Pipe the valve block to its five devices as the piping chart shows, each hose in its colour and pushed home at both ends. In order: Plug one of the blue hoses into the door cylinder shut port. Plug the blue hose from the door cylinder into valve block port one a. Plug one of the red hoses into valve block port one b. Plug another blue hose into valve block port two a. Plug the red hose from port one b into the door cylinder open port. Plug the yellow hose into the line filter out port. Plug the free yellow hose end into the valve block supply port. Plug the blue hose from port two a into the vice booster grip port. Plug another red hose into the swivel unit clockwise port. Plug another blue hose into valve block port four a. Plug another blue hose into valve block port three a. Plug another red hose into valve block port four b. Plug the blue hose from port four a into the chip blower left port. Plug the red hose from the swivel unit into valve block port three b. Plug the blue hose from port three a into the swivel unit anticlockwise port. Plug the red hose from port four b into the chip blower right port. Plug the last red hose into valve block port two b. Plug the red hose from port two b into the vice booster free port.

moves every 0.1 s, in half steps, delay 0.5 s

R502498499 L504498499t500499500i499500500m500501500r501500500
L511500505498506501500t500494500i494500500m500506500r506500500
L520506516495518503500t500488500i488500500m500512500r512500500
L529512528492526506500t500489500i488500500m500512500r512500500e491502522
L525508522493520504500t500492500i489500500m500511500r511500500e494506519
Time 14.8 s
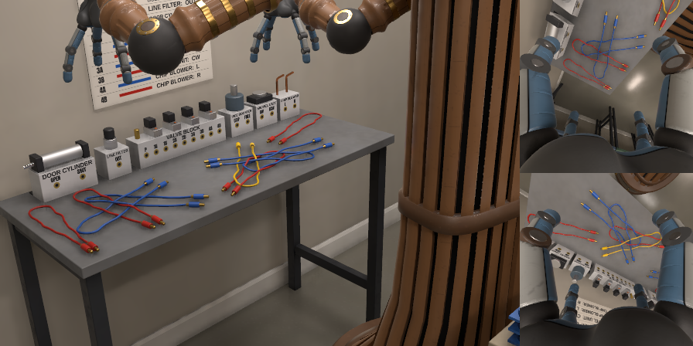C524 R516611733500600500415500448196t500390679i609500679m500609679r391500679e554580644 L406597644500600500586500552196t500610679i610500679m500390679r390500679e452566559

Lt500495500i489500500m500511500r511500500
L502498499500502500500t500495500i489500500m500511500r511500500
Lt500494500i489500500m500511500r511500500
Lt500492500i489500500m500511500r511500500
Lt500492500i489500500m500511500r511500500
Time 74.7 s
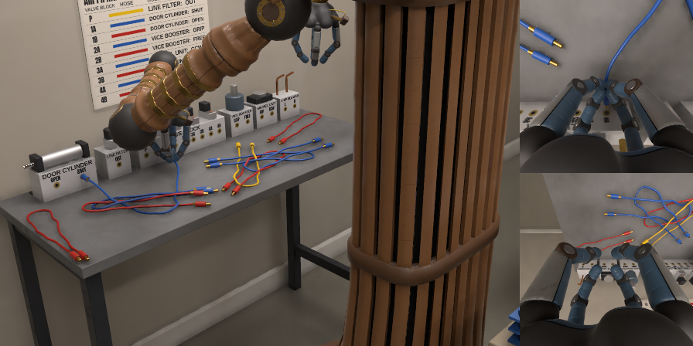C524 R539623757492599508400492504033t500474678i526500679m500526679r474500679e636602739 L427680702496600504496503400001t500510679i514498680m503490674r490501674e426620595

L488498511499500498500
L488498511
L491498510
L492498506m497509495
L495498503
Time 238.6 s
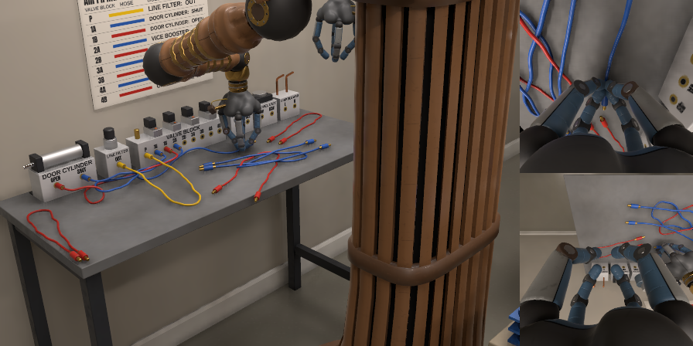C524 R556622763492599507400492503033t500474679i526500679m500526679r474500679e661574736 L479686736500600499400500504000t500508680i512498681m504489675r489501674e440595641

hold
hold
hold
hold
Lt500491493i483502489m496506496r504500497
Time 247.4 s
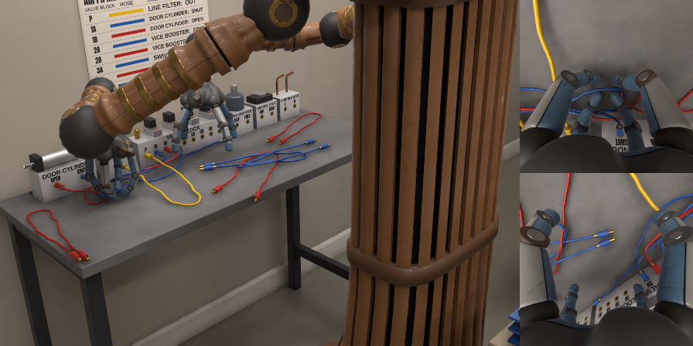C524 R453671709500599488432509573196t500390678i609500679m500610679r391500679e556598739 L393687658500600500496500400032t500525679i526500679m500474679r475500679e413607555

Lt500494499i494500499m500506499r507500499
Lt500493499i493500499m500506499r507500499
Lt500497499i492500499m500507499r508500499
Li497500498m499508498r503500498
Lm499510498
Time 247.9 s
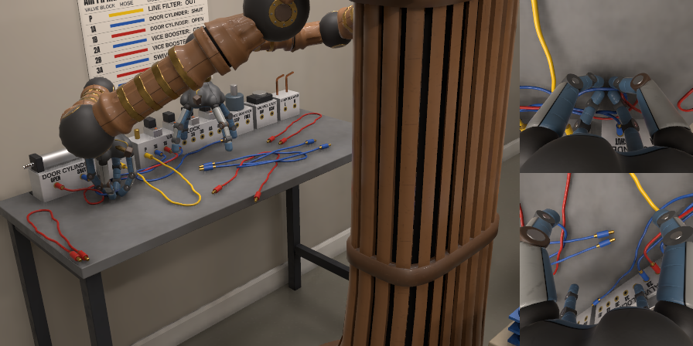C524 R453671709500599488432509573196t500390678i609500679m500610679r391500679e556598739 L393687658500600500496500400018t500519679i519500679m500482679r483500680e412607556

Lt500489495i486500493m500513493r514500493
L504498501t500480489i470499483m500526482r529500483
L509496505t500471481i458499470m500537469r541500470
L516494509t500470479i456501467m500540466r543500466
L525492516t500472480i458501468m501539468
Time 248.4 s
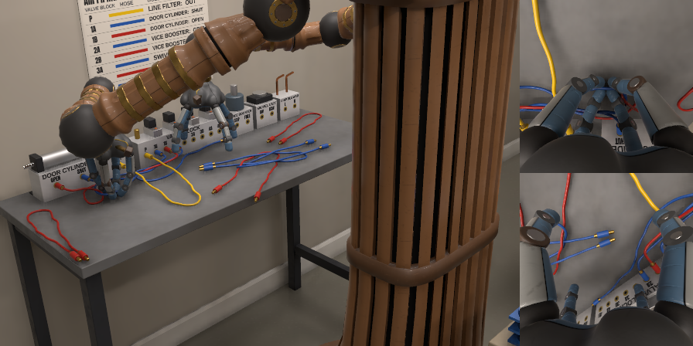C524 R453671709500599488432509573196t500390678i609500679m500610679r391500679e556598739 L393687658500600500496500400013t500518681i518500682m500485681r486500682e412607556

L533490522m502537469
L537490524
L537492524
L537492524
L536494526
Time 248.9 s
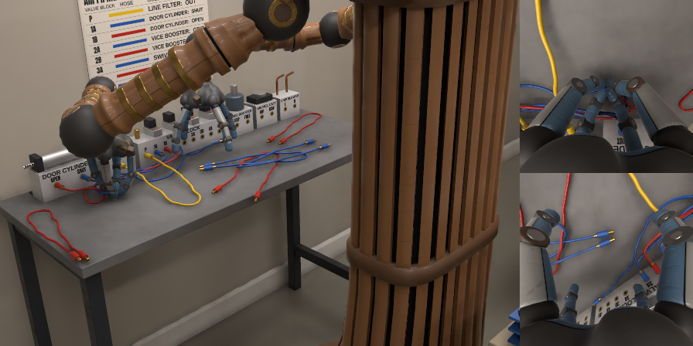C524 R453671709500599488432509573196t500390678i609500679m500610679r391500679e556598739 L394686659500600500496500400002t500513679i513499679m498491678r489501680e413607557

L534496525e500498529
L532496524
L531496522
L528496519
L523498513
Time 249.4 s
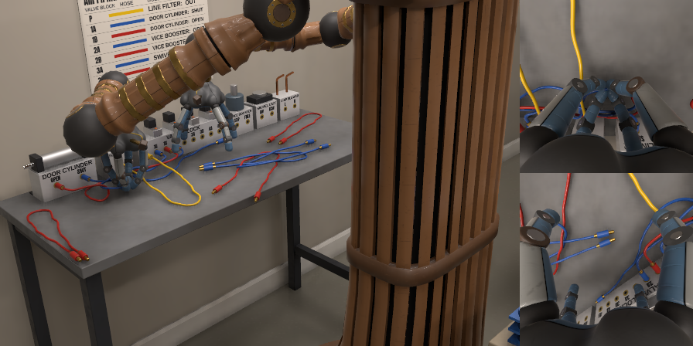C524 R453671709500599488432509573196t500390678i609500679m500610679r391500679e556598739 L402685665500600500496500400002t500512678i513499679m498491678r489501680e413608561

L520498510
hold
L508498502
hold
hold
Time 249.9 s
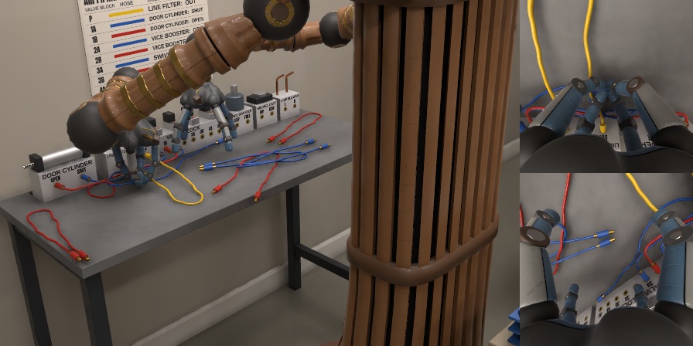C524 R453671709500599488432509573196t500390678i609500679m500610679r391500679e556598739 L409684671500600500497500400002t500512678i513499679m498491678r489502680e413609566

R510506509
R518516518
R521530519
R518538516
R512540508
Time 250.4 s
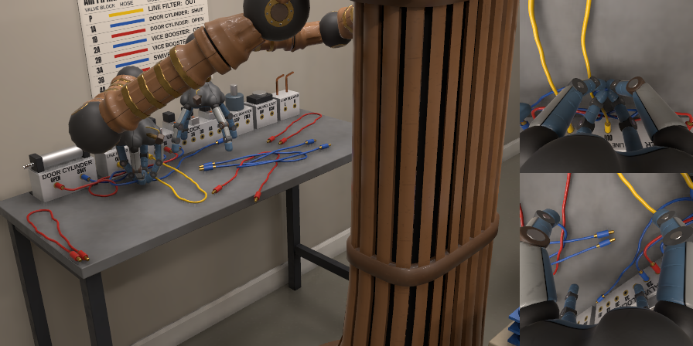C524 R453671709500599488432509573196t500390678i609500679m500610679r391500679e556598739 L411684672500600500497500400002t500512678i512499679m497491678r489502680e414609568

R506536502e500512494
R504528499
R504518499
R502508499
R502502501
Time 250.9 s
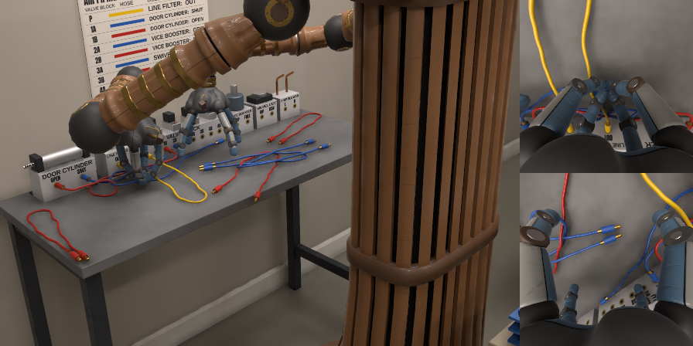C524 R457678713500599488432509573196t500390678i609500679m500610679r391500679e560601739 L411684672500600500497500400002t500512678i512499679m497491678r489502680e414609568

hold
hold
R501500511498500501500t500504500i496500500m500497500r504500500
R498502520498502501500t500510500i491500500m500491500r509500500
R500502521498506501500t500513501i488500500m500488500r512500500
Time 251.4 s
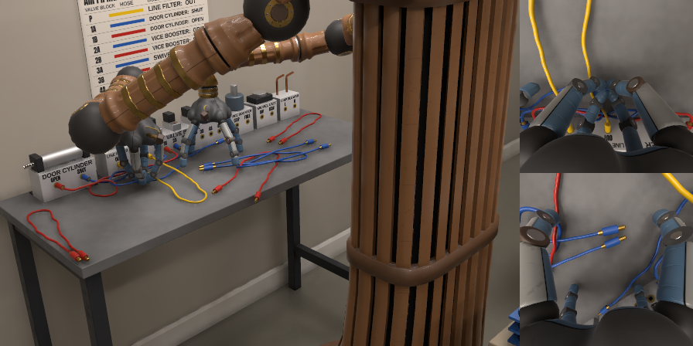C524 R457685713500599488432509573196t500390678i609500679m500610679r391500679e560604738 L411684672500600500497500400002t500512678i512499679m497491678r489502680e414609568

R502500515498508501500t500510501i488500500m500489500r512500500
R504500514496510501500t500507500i488500500m499490499r512500500
R506502514494512500500t500505500i488500500m499490499r513500500
R508502515494514500500t500505499i488500500m499490499r513500500
R510502516494518500500t500506500i488500500m499489500r514500501
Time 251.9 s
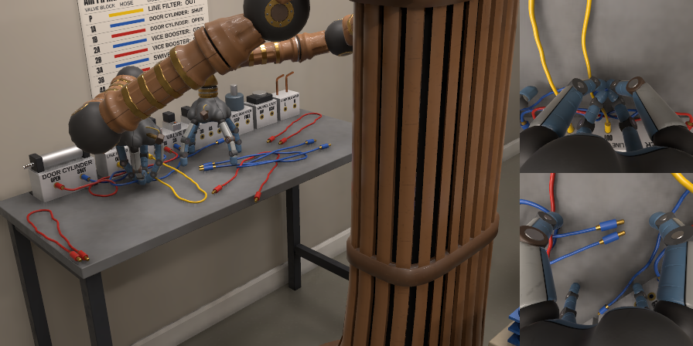C524 R456685716499599487433509574185t500398679i602500679m501603679r398500679e560604738 L411684672500600500497500400002t500512678i512499679m497491678r489502680e414609568

R508502515492522500500t500508500i488500500m499489500r514500501e513508500
R509502513491524502500t500509500i488500500m499489500r514500501e516510501
R512504510491526503500t500509500i488500500m499489499r513499500e523518499
R512504508488528505500t500509500i488500500m499488499r512499500e528522496
R515504507488530505500t500510500i488500500m499488500r512499500
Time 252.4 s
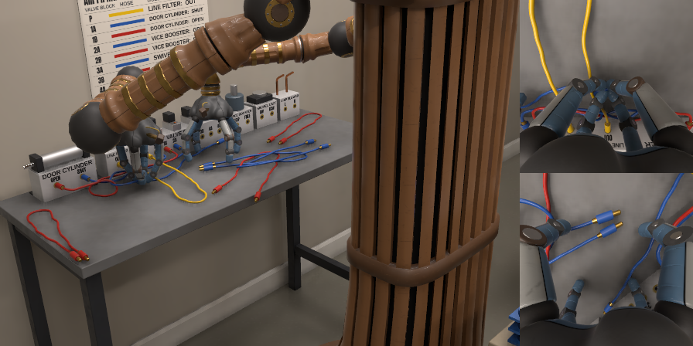C524 R457685719497599484441511580152t500410679i583500679m501582679r415500678e563605738 L411684672500600500497500400002t500512678i512499679m497491678r489502680e414609568

R517504505488530507500t500509500i488500500m499488500r512499501
R517504505484532510500t500511500i488500500m500488500r511499501
R517504507484532510500t500512500i488500500m500488500r511499501
R517506505489532509500t500512500i488500500m499489500r510499501
R517508505492530506500t500512500i488500500m499489500r510499501
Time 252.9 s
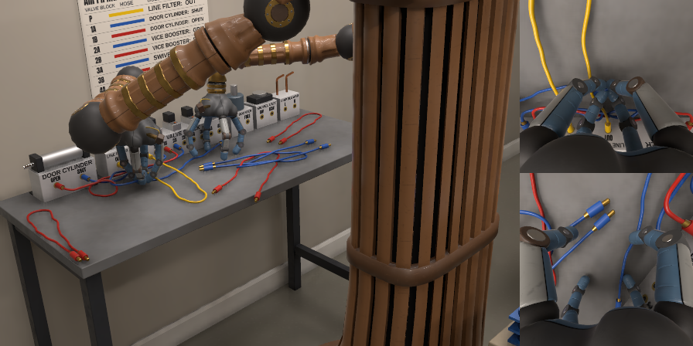C524 R459685723492598479461516591120t500424679i565500679m501564678r434501678e569608738 L411684672500600500497500400002t500512678i512499679m497491678r489502680e414609568

R518508503495528503500t500512500i488500500m499489500r509499501e533522489
R517506499498526501500t500512500i488500500m499489501r509499501e530518492
R514506496499524502500t500512500i488500500m499490501r509499501e526520489
R515504492499524502500t500512500i489500500m499491501r509500501e523520486
R514502489500522500500t500512500i494500500m499496500r504500501
